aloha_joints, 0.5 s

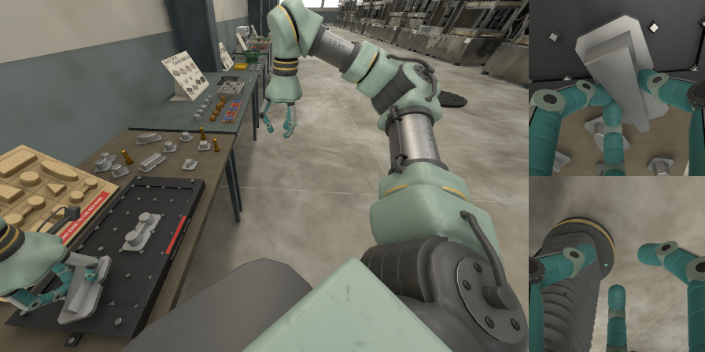R joints 112 56 -86 94 -132 143 -68, 471 -353 231, 0 0 -100, -60 -80 0, 43, tips 0 -30 147, 26 15 147, -26 15 147. L joints 95 50 -87 124 -122 115 -66, 404 220 84, 0 0 -100, -21 -98 0, 18, tips 0 28 146, 6 -10 142, -7 -9 142. Torso joints 323. Base. Camera 94 -45 493, 61 -40 -69, -55 -84 0
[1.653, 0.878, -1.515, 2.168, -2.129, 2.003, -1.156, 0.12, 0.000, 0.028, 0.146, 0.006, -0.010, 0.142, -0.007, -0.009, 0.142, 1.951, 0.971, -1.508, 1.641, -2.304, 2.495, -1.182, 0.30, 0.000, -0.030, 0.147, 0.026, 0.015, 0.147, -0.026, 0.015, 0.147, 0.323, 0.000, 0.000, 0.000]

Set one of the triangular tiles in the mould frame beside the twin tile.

[1.656, 0.882, -1.511, 2.178, -2.126, 2.006, -1.151, 0.02, 0.000, -0.009, 0.124, 0.008, 0.016, 0.134, -0.005, 0.015, 0.133, 1.955, 0.976, -1.506, 1.652, -2.303, 2.500, -1.177, 0.31, 0.000, -0.030, 0.147, 0.026, 0.015, 0.147, -0.026, 0.015, 0.147, 0.323, 0.039, -0.051, 0.233]
